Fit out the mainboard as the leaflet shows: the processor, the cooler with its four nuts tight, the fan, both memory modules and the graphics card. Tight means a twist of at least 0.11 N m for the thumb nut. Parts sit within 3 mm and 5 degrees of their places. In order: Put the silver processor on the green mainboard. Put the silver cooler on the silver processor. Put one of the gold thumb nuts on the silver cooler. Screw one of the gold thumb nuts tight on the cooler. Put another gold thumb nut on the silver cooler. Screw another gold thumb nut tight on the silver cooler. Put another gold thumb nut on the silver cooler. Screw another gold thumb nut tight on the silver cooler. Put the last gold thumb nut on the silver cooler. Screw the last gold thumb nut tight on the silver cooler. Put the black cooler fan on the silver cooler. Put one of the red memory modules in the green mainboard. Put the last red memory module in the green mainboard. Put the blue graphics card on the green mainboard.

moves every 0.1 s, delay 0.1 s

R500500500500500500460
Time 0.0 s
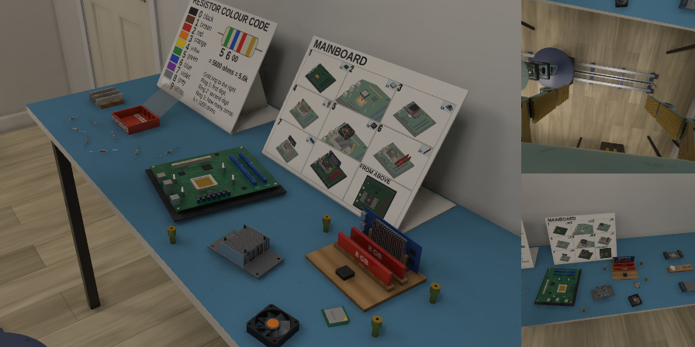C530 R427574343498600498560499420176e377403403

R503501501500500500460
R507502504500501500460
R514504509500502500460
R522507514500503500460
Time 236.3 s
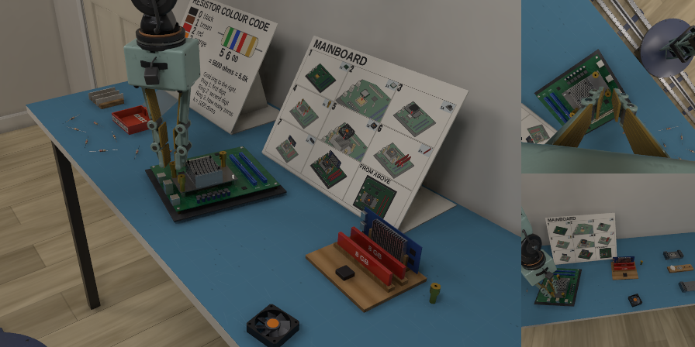C530 R455631499499600504402498520022e440432494

R500500500500464500500
R499500500500464500500
R500500500500464500500
R500501499500464500500
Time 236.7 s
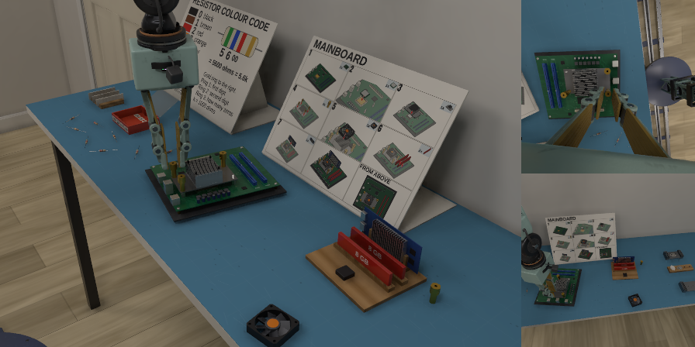C530 R455631498497600503405498468022e440432494

R500501499500465500500
R499500500500465500500
R499499501500464500500
R500500500500464501500
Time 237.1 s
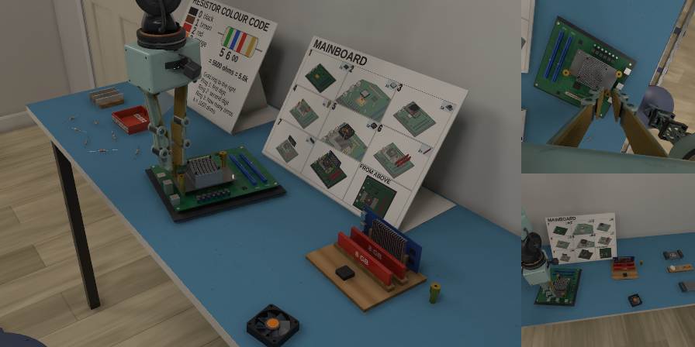C530 R455631498497600501434499425022e440432495

R501500500500464501500
R500500500500465500500
R500500500501465500500
R500500500501464500500
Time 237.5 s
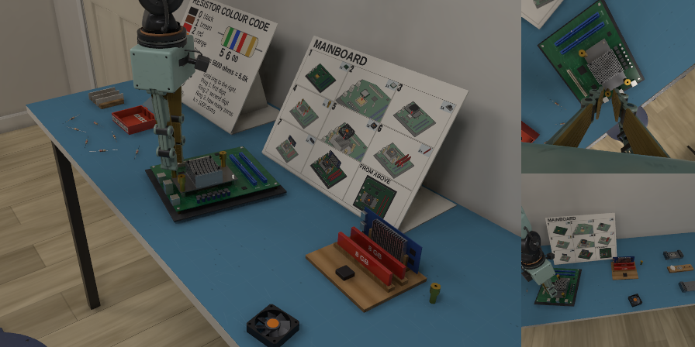C530 R455631498496600499481498402022e440432495

R501500500500463500500
R500500500500464500500
R500500500500464500500
R500500500500473500500
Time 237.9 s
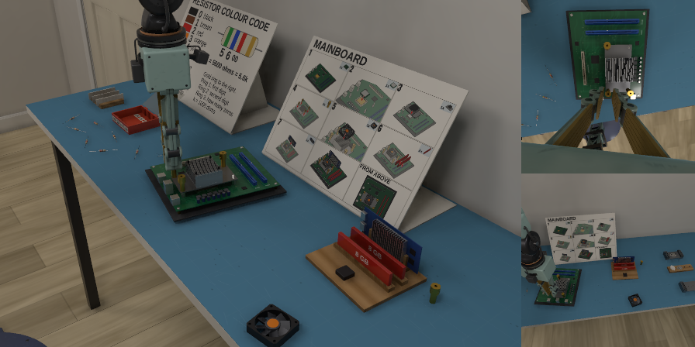C530 R456632497497600497533499406022e440432495

hold
R500500500500498500500
hold
hold
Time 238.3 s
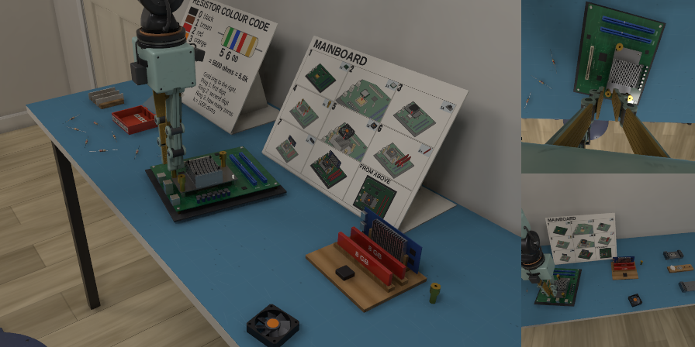C530 R456632497497600497550499413022e440432496

R501500500500500500478
hold
hold
hold
hold
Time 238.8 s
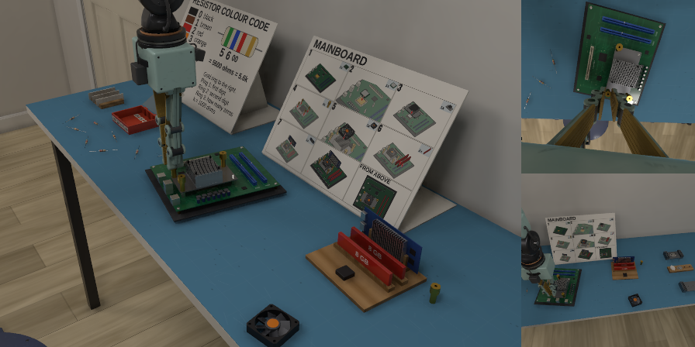C530 R456632497497600497550499413013e440432496

hold
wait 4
R500500500500504500500
R500500500500517500500
R500500500500529500500
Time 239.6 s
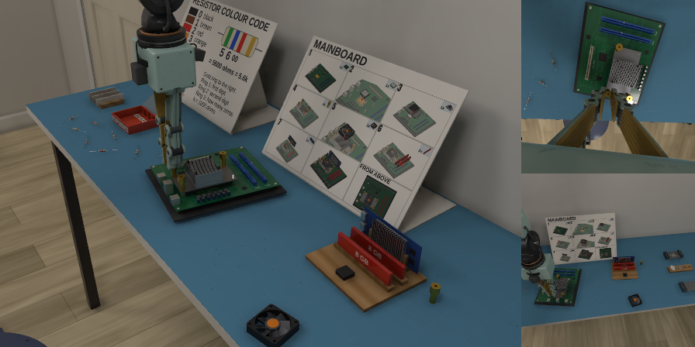C530 R456632497497600497548499412012e440432496

R500500499500535500500
R500500500500536500500
R500500500500536500500
R500500500500536500500
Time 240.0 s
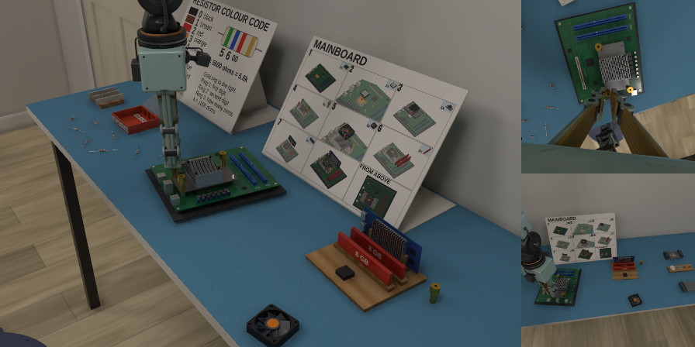C530 R455632497496600499503499400012e440432495

R500500500500536500500
R500500500499536500500
R500500500499535500500
R499500500500535500500
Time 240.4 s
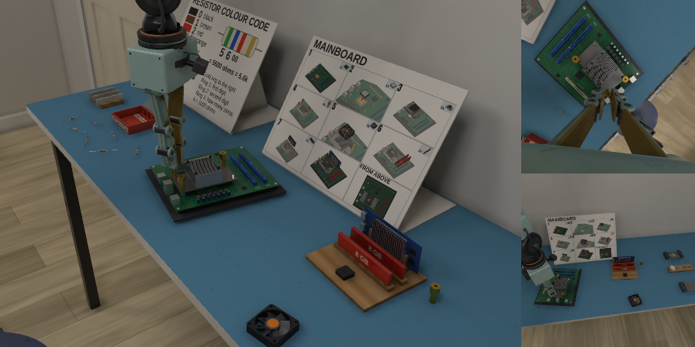C530 R455632498496600501452499412012e440432495

R499500500500536500500
R499500500500536500500
R500500500499536500500
R500500500500536501500
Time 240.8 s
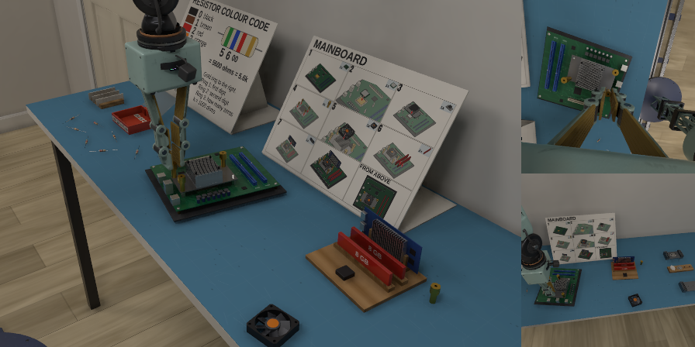C530 R455632498497600503415499448012e440432494

R500500500500536501500
R500500500500536500500
R499500500499536500500
R499500500499536500500
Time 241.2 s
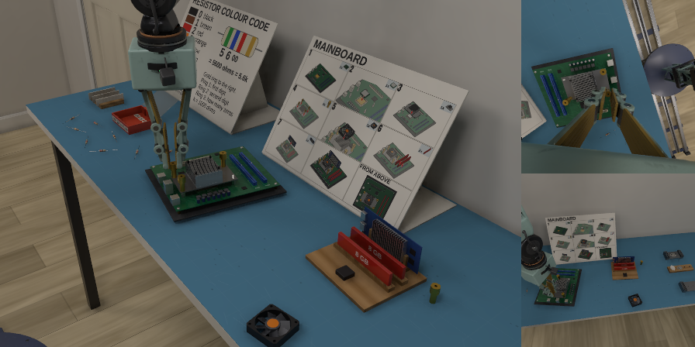C530 R455632499498600504400498498012e440432494

R499500501499535500500
R500500500500535500500
R500500500500536501500
R500500500500536501500
